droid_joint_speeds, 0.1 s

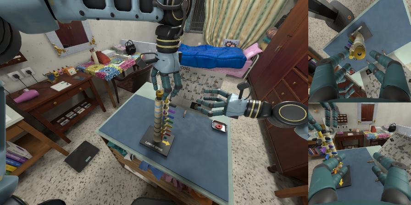R joints 56 88 -56 128 137 -24 40, 475 -162 300, 52 81 -27, 84 -54 0, 62, tips 19 -39 131, 19 39 131, -19 39 131, -19 -39 131. L joints 145 6 -123 78 -31 86 85, 437 4 364, -1 -1 -100, 85 53 -1, 44, tips 18 30 131, 19 -30 131, -19 -30 131, -19 30 131. Torso joints 707. Base. Camera 136 7 583, 73 8 -68, 11 -99 0

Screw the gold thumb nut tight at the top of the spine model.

[-0.01, -0.01, -0.01, 0.00, 0.00, 0.01, -0.02, 0.44, 0.000, 0.000, 0.000, 0.000, 0.000, 0.000, 0.000, 0.000, 0.000, 0.000, 0.000, 0.000, -0.01, 0.08, -0.06, 0.05, -0.03, -0.03, 2.14, 0.60, 0.000, 0.000, 0.000, 0.000, 0.000, 0.000, 0.000, 0.000, 0.000, 0.000, 0.000, 0.000, 0.008, 0.000, 0.000, 0.00]
